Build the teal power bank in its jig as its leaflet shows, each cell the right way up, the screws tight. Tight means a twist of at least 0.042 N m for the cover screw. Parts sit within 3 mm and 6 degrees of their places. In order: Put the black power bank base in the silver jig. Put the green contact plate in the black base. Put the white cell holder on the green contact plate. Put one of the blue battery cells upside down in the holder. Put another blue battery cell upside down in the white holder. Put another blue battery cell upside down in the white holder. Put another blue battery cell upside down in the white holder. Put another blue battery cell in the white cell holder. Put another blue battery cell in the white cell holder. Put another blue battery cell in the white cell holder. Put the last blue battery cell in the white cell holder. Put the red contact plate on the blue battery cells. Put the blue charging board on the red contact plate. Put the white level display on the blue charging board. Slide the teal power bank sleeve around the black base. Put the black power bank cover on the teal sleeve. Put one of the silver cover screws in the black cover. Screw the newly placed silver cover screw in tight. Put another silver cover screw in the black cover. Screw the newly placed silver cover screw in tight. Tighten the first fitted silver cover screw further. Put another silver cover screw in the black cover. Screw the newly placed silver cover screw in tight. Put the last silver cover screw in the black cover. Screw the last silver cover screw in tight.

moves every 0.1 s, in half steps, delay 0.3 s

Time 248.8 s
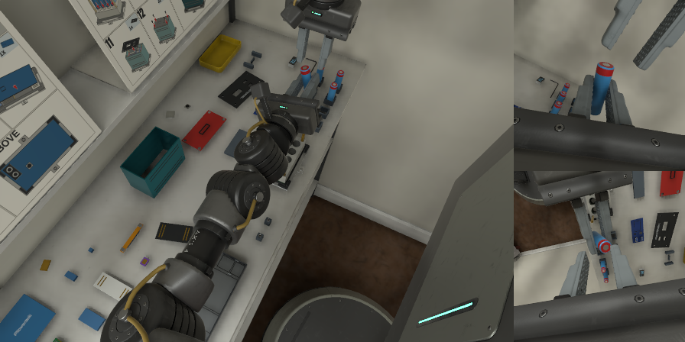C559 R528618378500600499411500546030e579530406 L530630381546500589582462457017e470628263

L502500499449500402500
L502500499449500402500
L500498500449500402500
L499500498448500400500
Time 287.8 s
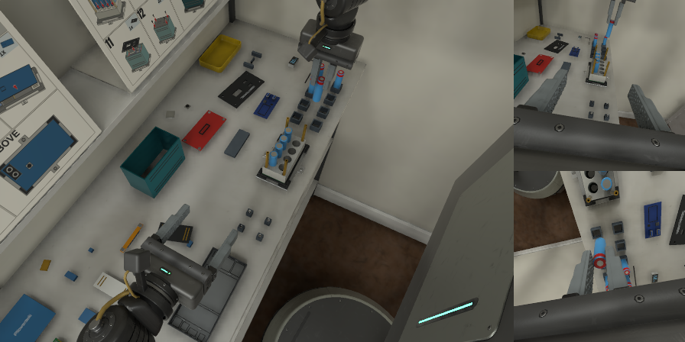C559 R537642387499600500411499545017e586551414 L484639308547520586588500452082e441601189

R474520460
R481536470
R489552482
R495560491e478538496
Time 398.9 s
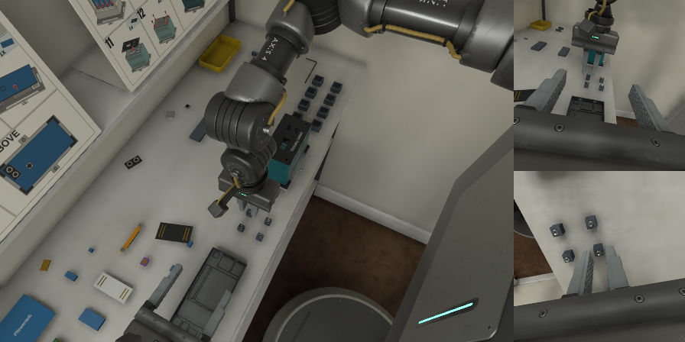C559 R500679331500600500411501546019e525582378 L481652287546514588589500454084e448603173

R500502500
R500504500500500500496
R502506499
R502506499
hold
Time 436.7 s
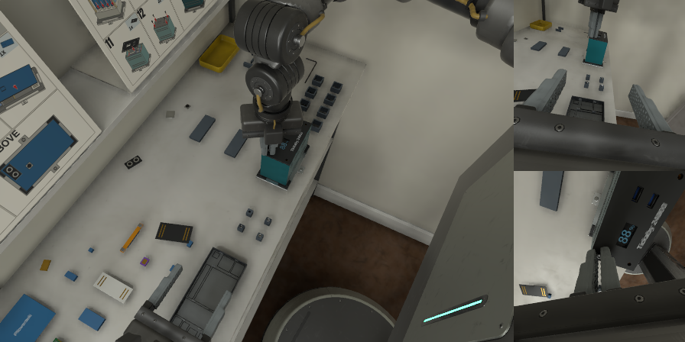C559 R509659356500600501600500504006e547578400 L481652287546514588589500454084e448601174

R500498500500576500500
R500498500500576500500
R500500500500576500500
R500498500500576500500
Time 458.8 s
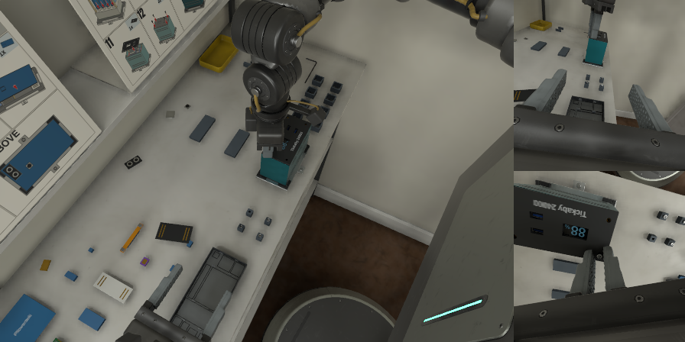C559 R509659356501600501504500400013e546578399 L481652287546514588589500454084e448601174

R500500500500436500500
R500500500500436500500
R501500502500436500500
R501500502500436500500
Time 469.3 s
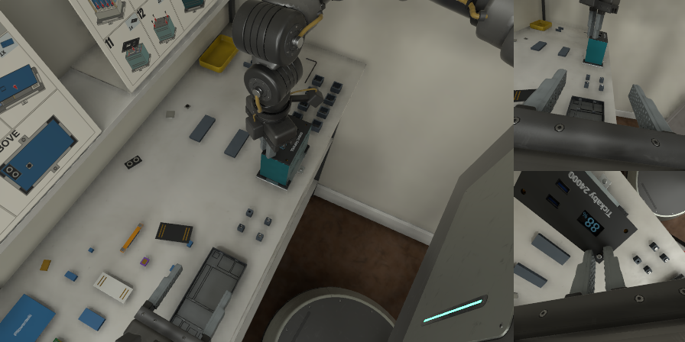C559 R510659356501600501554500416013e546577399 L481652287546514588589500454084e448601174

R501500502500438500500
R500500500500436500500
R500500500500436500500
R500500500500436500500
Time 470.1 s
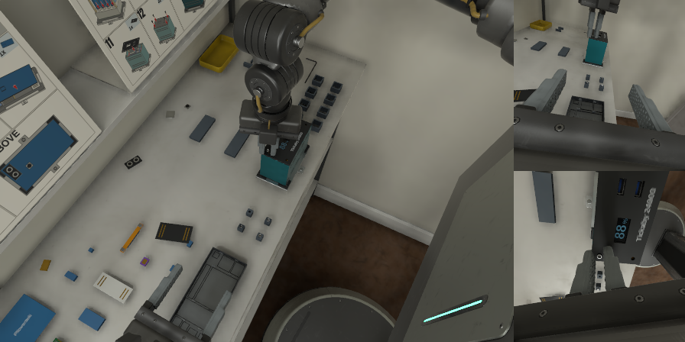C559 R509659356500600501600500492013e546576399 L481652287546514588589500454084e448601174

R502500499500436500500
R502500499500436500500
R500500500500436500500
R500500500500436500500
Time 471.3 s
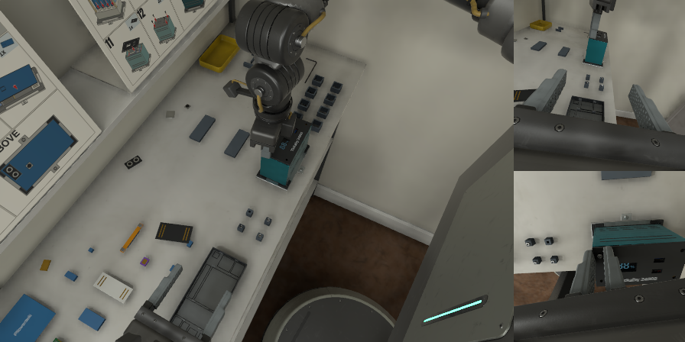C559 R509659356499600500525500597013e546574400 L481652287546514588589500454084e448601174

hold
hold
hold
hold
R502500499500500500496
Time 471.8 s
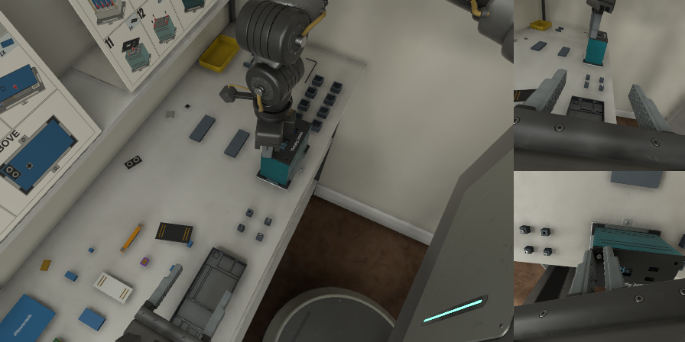C559 R509659356499600500513500599013e546573400 L481652287546514588589500454084e448601174

hold
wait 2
R500500500500500500497
hold
hold
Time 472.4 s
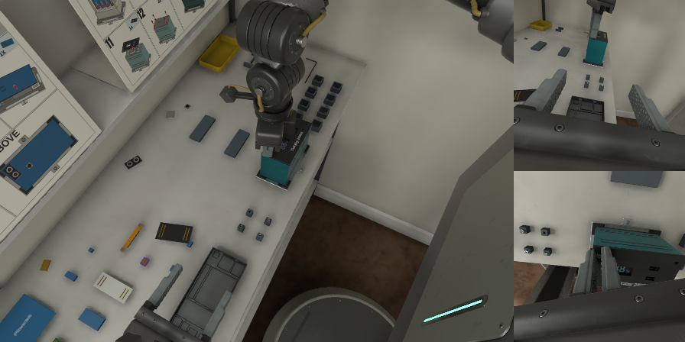C559 R509659356499600500513500599008e546574400 L481652287546514588589500454084e448601174

hold
hold
R500500500500500500505
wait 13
R500500500500516500500
R500500500500546500500
R500500500501572502500
R500500500501582502500
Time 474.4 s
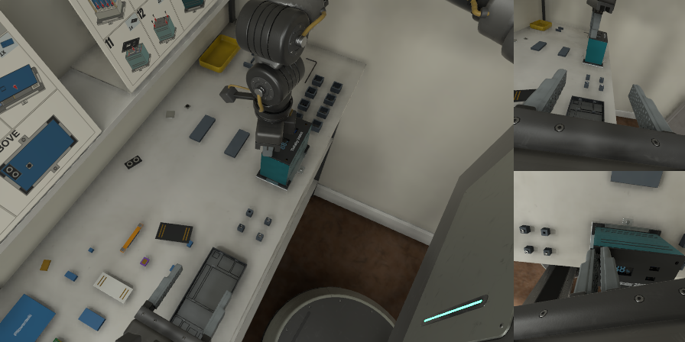C559 R509659356499600500514500599006e546573400 L481652287546514588589500454084e448601174

R500500500500582500500
R500500500500582500500
R500500500500582500500
R500500500500582500500
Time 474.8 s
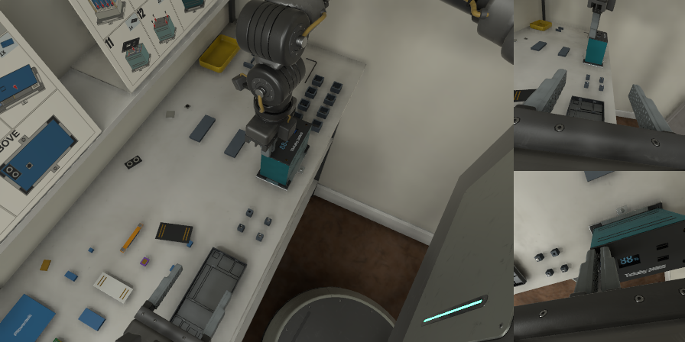C559 R509659356499600501560500580006e546575400 L481652287546514588589500454084e448601174

R500500500500582500500
R500500500500584500500
R500500500500584500500
R500500500500582500500
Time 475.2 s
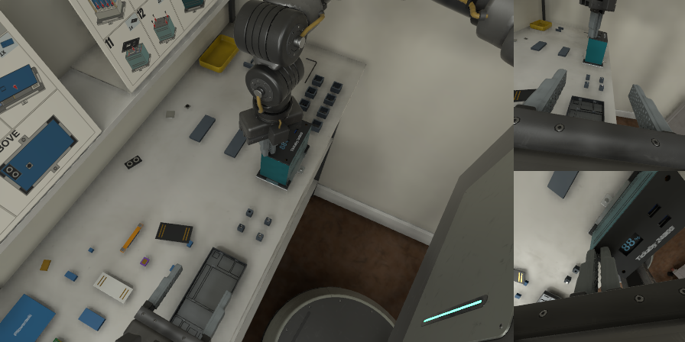C559 R509659356500600501594500533006e546577399 L481652287546514588589500454084e448601174

R500500500500582500500
R500500500500582500500
R500500500500582500500
R500500500500582500500
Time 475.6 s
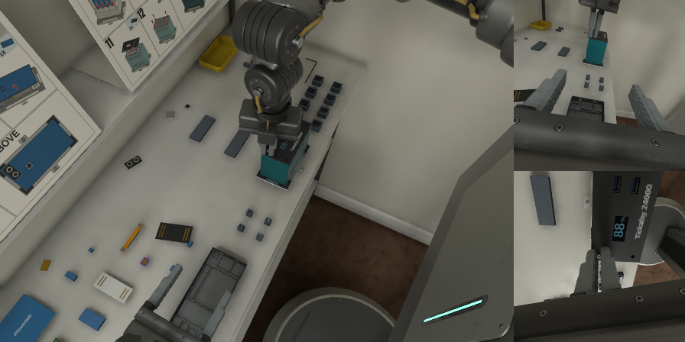C559 R509659356500600501596500473006e546578399 L481652287546514588589500454084e448601174

R500500500500582500500
R500500500500582500500
R500500500500582500500
R501500502500582500500
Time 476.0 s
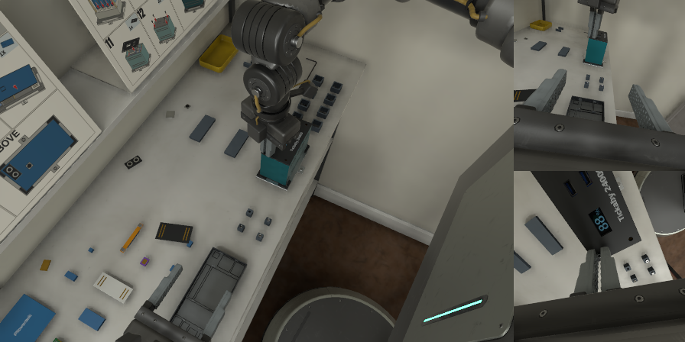C559 R509659356501600501565500424006e546578399 L481652287546514588589500454084e448601174

R501500502500584500500
R500500500500568500500
R500500500500538500500
hold
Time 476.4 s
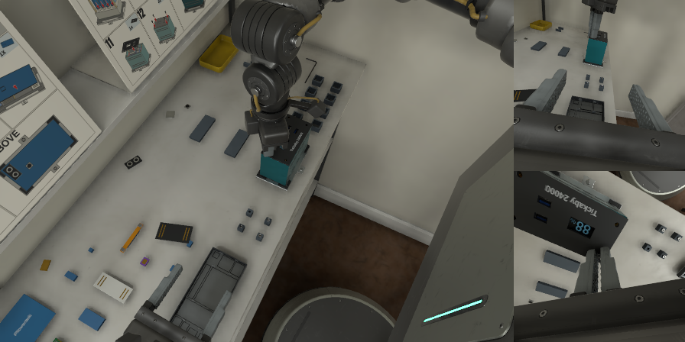C559 R509659356501600500511500401006e546578399 L481652287546514588589500454084e448601174

hold
R500500500500500500514
R500500500500500500507
hold
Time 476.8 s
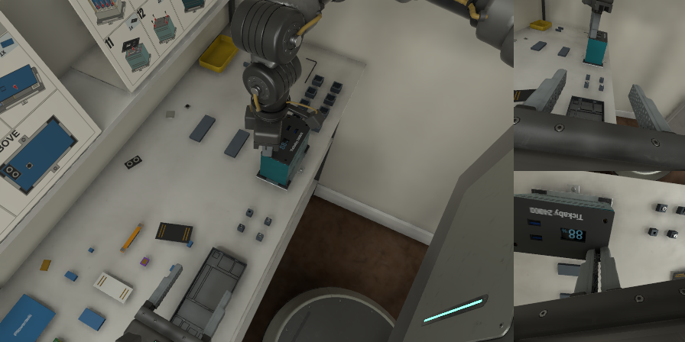C559 R509659356501600500487500401006e547578399 L481652287546514588589500454084e448601174

R500500500500500500495
hold
hold
hold
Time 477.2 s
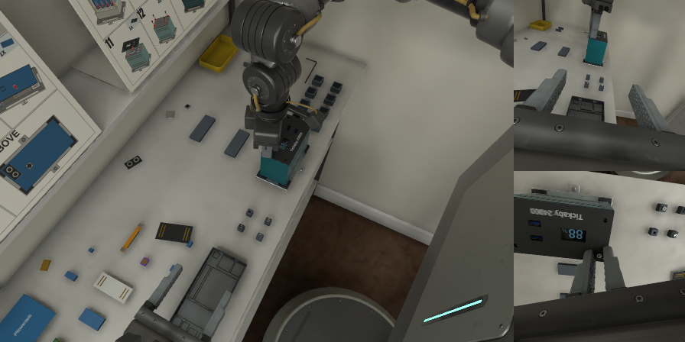C559 R509659356501600500487500401013e547578399 L481652287546514588589500454084e448601174

hold
hold
R500500500500500500503
hold
R500500500500500500496
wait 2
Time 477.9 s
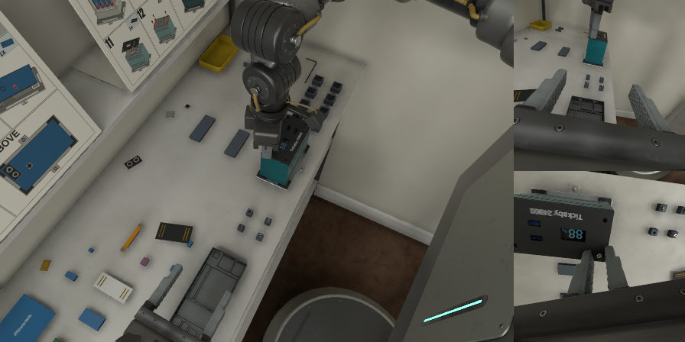C559 R509659356501600500487500401018e547578399 L481652287546514588589500454084e448601174

hold
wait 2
R502500499500488500500
R502500499500464500500
R502500499500444500500
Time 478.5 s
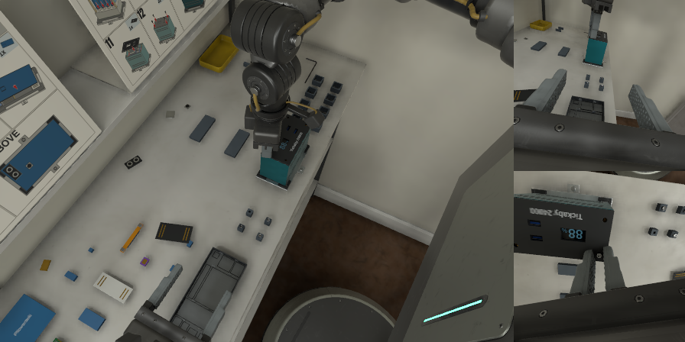C559 R509659356501600500487500401013e547578399 L481652287546514588589500454084e448601174

R500500500500436500500
R500500500500436500500
R500500500500436500500
R500500500500436500500
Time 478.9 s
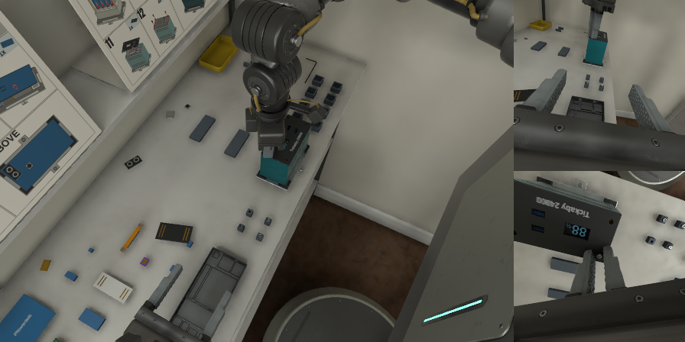C559 R509659356501600500509500400013e546578399 L481652287546514588589500454084e448601174

R500500500500436500500
R500500500500436500500
R500500500500436500500
R501500502500436500500
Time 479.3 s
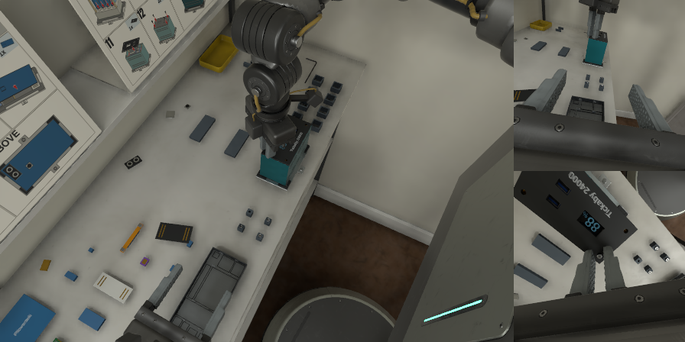C559 R509659356501600501553500415013e546577399 L481652287546514588589500454084e448601174

R502500501500436500500
R502500499500436500500
R500500500500436500500
R500500500500436500500
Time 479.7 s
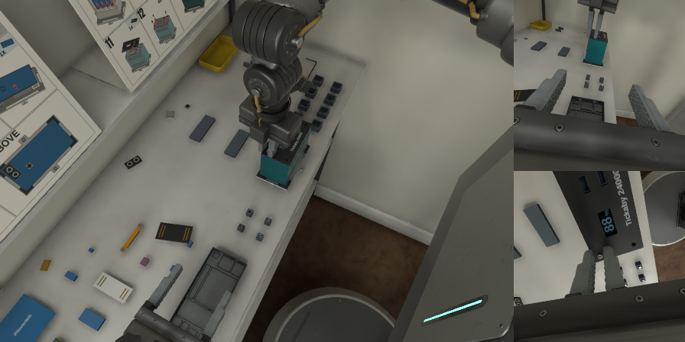C559 R509659356501600501585500448013e546576399 L481652287546514588589500454084e448601174

R500500500500436500500
R499500498500436500500
R499500498500436500500
R500500500500436500500
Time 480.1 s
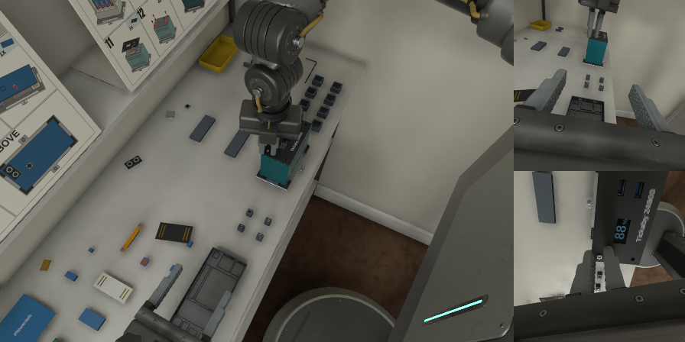C559 R509659356500600501600500492013e546576399 L481652287546514588589500454084e448601174

R500500500500436500500
R500500500500436500500
R500500500500438500500
R500500500500438500500
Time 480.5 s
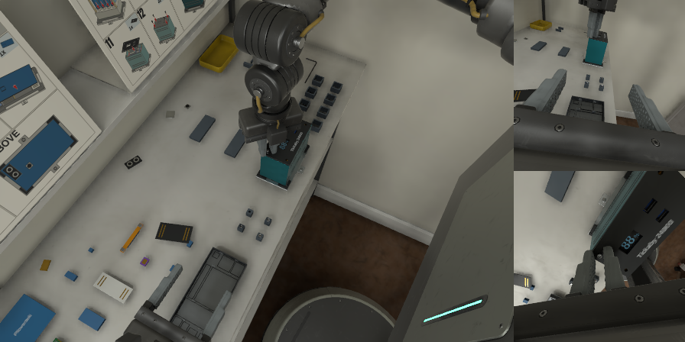C559 R509659356500600501593500538013e546575399 L481652287546514588589500454084e448601174

R501500502500436500500
R502500501500436500500
R502500499500436500500
R500500500500436500500
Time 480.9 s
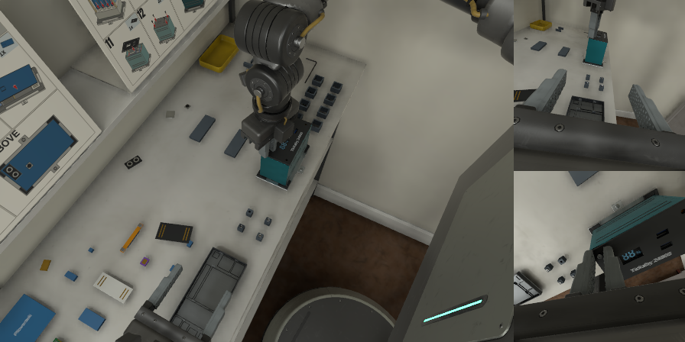C559 R509659356499600501566499575013e546574399 L481652287546514588589500454084e448601174

R500500500500448500500
R500500500500474500500
hold
hold
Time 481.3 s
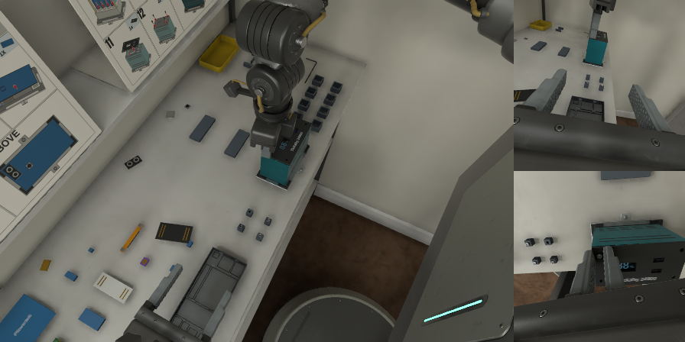C559 R509659356499600501525499597013e546574400 L481652287546514588589500454084e448601174

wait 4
R501500502500500500496
hold
hold
R502500499500500500497
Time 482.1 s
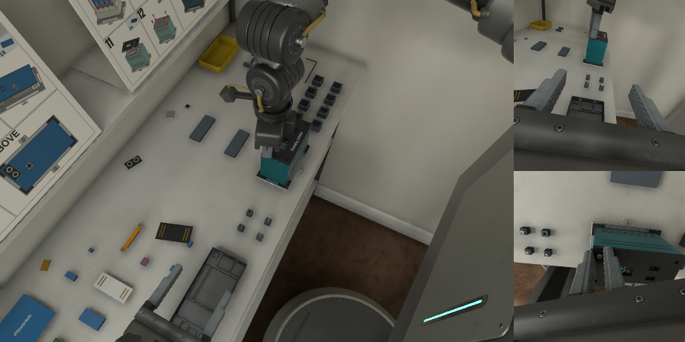C559 R509659356499600501514499599013e546574400 L481652287546514588589500454084e448601174

hold
hold
hold
R500500500500500500497
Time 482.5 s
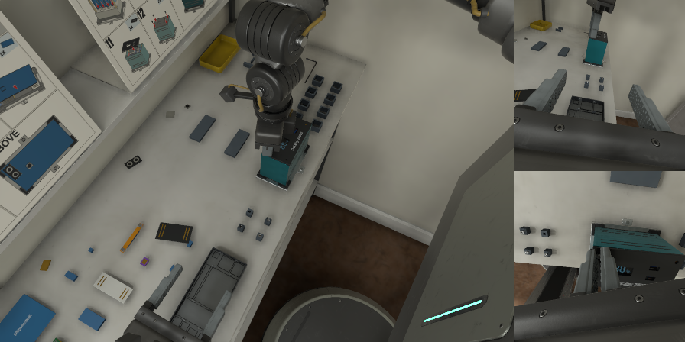C559 R509659356499600501514499599006e546574400 L481652287546514588589500454084e448601174

hold
hold
R500500500500500500505
hold
hold
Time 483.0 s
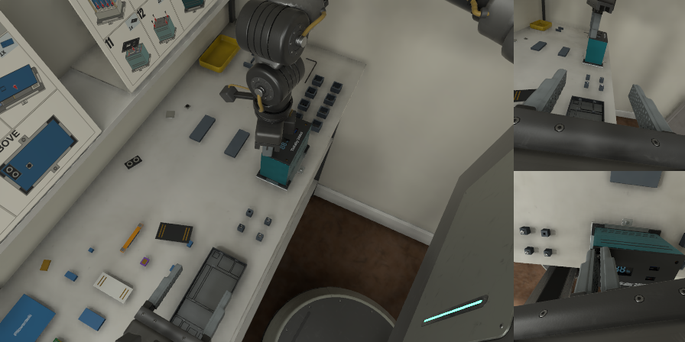C559 R509659356499600501514500599006e546574400 L481652287546514588589500454084e448601174

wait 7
R500500500500514500500
R500500500500546500500
R500500500500572500500
R500500500500580500500
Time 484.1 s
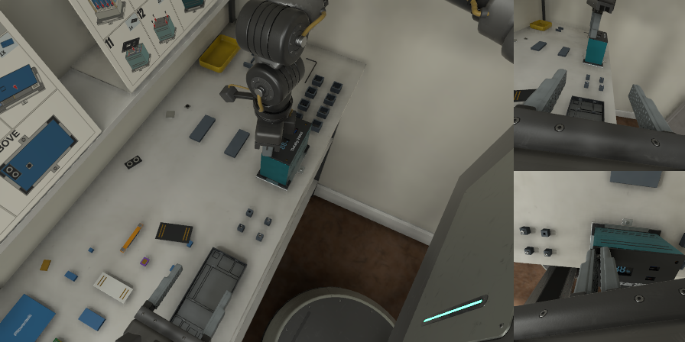C559 R509659356499600501514500599006e546574400 L481652287546514588589500454084e448601174

R502500499500582500500
R502500499500582500500
R502500499500582500500
R500500500500584500500
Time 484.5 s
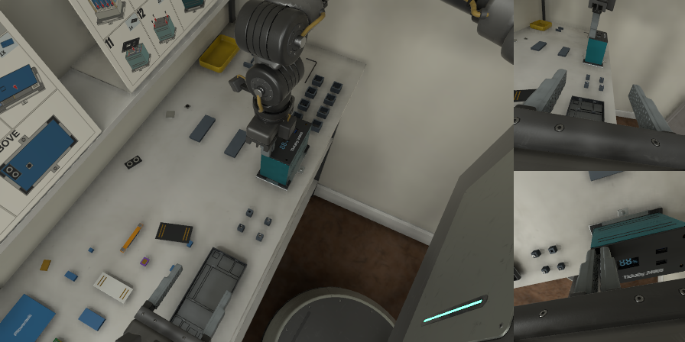C559 R509659356499600501554500584006e546575400 L481652287546514588589500454084e448601174

R500500500500582500500
R502500499500582500500
R502500499500582500500
R500500500500582500500
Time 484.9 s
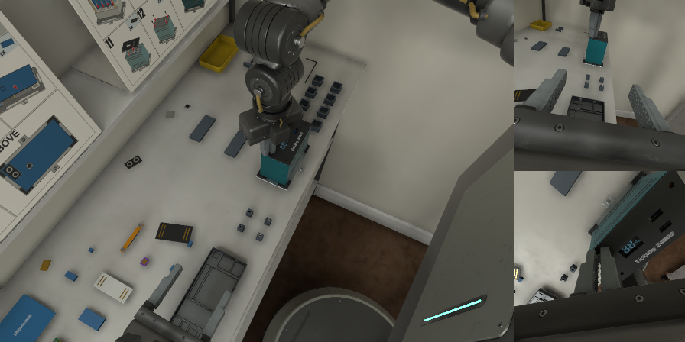C559 R509659356500600501592500539006e546577399 L481652287546514588589500454084e448601174

R500500500502582499500
R502500499502582499500
R502500499500582500500
R500500500498582501500
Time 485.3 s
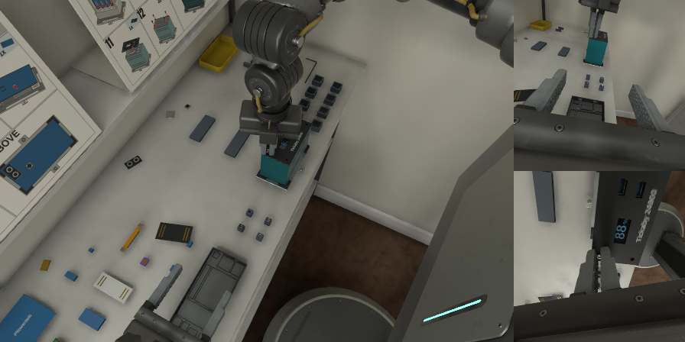C559 R509659356501600501598500480006e546578399 L481652287546514588589500454084e448601174

R500500500500582500500
R500500500500584500500
R500500500500572500500
R500500500500552500500
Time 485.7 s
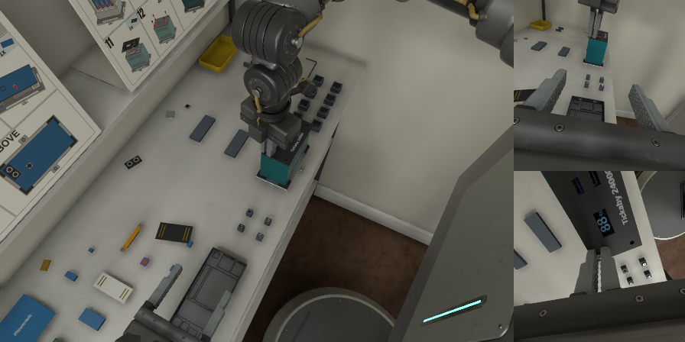C559 R510659356501600501570500429006e546578399 L481652287546514588589500454084e448601174

R500500500500536500500
R500500500500528500500
R500500500501526502500
R500500500501526502500
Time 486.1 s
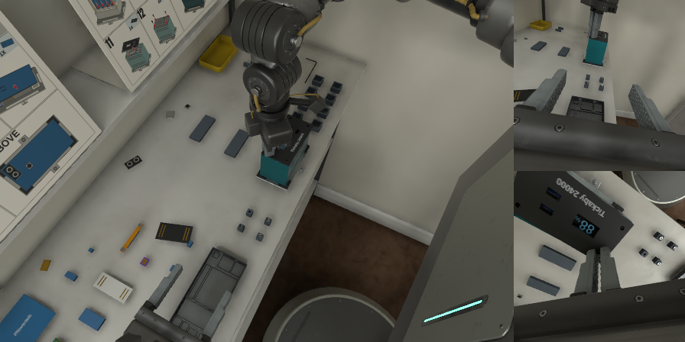C559 R510659356502600500527500404006e546578399 L481652287546514588589500454084e448601174

R500500500500528500500
R500500500500528500500
R500500500500528500500
R500500500500522500500
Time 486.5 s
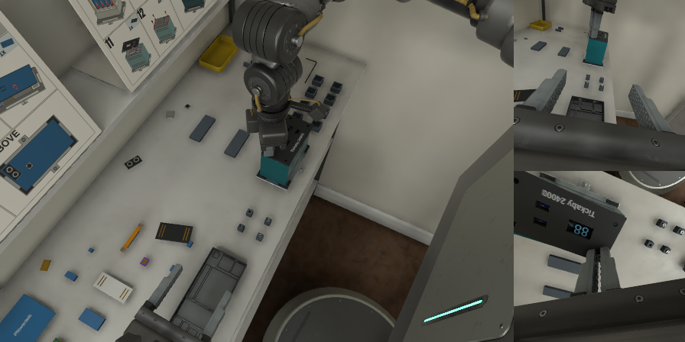C559 R510659356501600500507500400006e547578399 L481652287546514588589500454084e448601174

R500500500500512500500
hold
hold
R500500500500500500514e498492501
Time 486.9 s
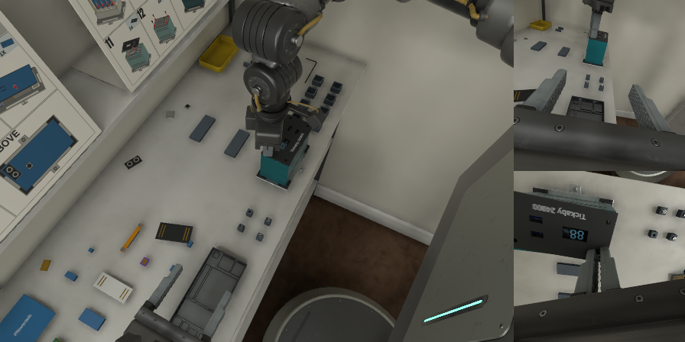C559 R510659356501600500488500401006e547578399 L481652287546514588589500454084e448601174

R500500500500500500507
hold
hold
hold
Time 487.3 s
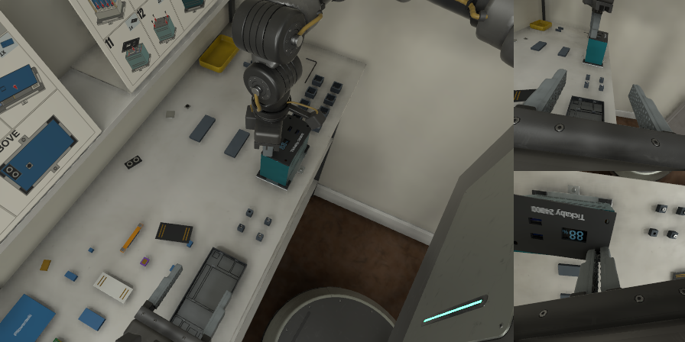C559 R510659356501600500486500401006e547578399 L481652287546514588589500454084e448601174

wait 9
R500496500500500500505
R502490499500498500509e498480501
R502484501500496500500
R506484505500490500513e501468504
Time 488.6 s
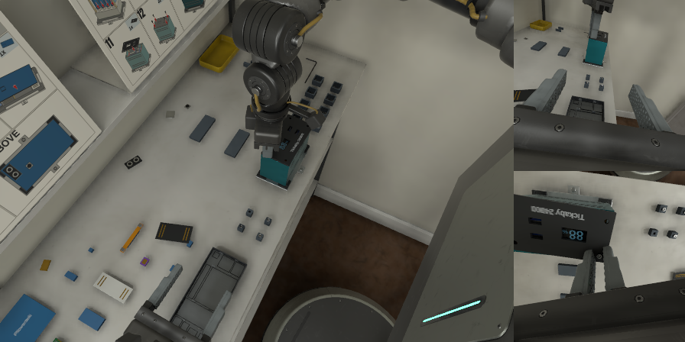C559 R510659356501600500486500401013e546577399 L481652287546514588589500454084e448602174

R509490510500480500500e506464507
R511492516500470500507e509460508
R513496517500466500500e510462507
R517498516500466500507e510464507 Le499506496
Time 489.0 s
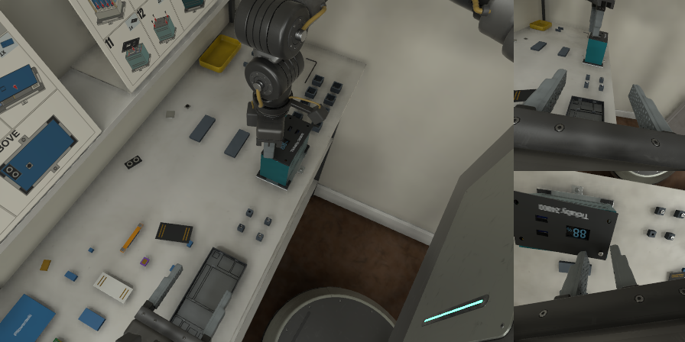C559 R510656356501600500492500400030e546573400 L481652287546514588589500454084e448601174

R515496515500466500500e510464507
R517498516500466500508e512468507
R515492516500466500500
R516496518500464500507
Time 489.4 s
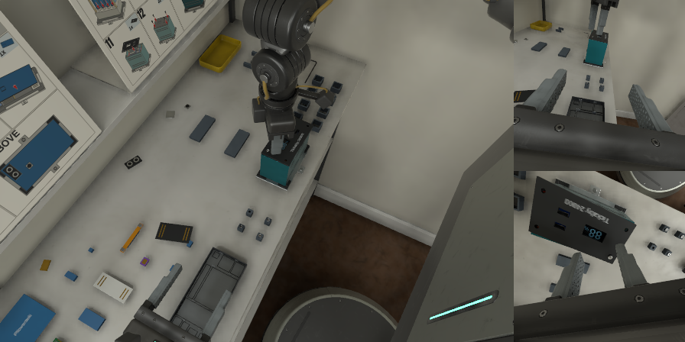C559 R513656360501600500516500401044e548564401 L481652287546514588589500454084e448600175

R520502517499464498500
R515498516500466500507
R515498516500466500500
R515500515500466500507e519492509
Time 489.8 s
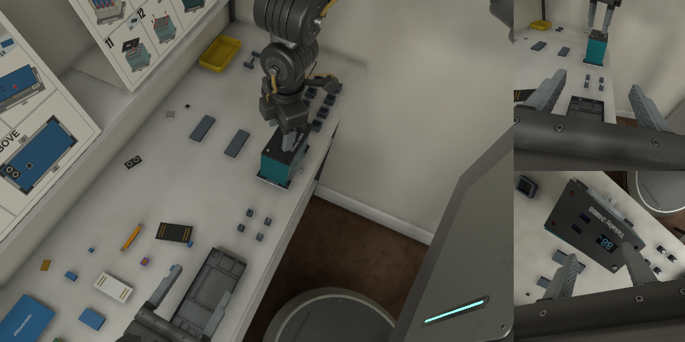C559 R517655363501600501541500409059e551560403 L481652287546514588589500454084e448601174

R515500516500466500500 Le498500501
R515498516500466500507
R516498518500466500500
R518504518500466500508
